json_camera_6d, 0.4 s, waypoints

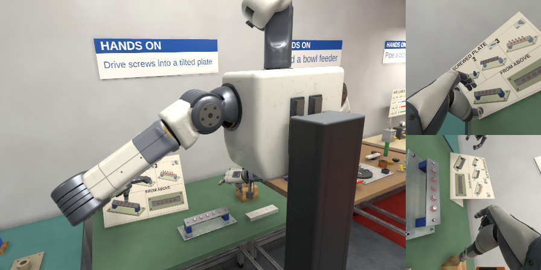R 134 253 1131, 0 59 81, -94 -27 19, 65, tips 15 -7 124, 15 101 125, 6 44 74, -10 40 66, -21 39 59. L -347 267 1048, -11 78 61, 34 61 -71, 50, tips 15 -14 124, 23 -79 126, 6 -79 125, -10 -40 66, -21 -39 59. Base. Camera 701, -5 -97 -26
{"right": {"position": [0.134, 0.253, 1.131], "rotation": [-0.332, 0.762, -0.556, -0.943, -0.269, 0.195], "gripper": 0.065, "thumb": [0.015, -0.007, 0.124], "index": [0.015, 0.101, 0.125], "middle": [0.006, 0.044, 0.074], "ring": [-0.010, 0.040, 0.066], "little": [-0.021, 0.039, 0.059]}, "left": {"position": [-0.347, 0.267, 1.048], "rotation": [0.933, -0.135, 0.334, 0.344, 0.609, -0.715], "gripper": 0.050, "thumb": [0.015, -0.014, 0.124], "index": [0.023, -0.079, 0.126], "middle": [0.006, -0.079, 0.125], "ring": [-0.010, -0.040, 0.066], "little": [-0.021, -0.039, 0.059]}, "base": [0.000, 0.000, 0.000]}

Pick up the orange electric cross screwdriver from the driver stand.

{"right": {"position": [0.187, 0.173, 1.197], "rotation": [-0.641, 0.504, -0.579, -0.762, -0.325, 0.560], "gripper": 0.064, "thumb": [0.015, -0.007, 0.125], "index": [0.015, 0.101, 0.125], "middle": [0.006, 0.044, 0.074], "ring": [-0.010, 0.040, 0.066], "little": [-0.022, 0.039, 0.059]}, "left": {"position": [-0.347, 0.266, 1.048], "rotation": [0.933, -0.135, 0.335, 0.344, 0.609, -0.715], "gripper": 0.050, "thumb": [0.015, -0.014, 0.124], "index": [0.023, -0.079, 0.126], "middle": [0.006, -0.079, 0.125], "ring": [-0.010, -0.040, 0.065], "little": [-0.021, -0.039, 0.059]}, "base": [0.000, 0.000, 0.000]}
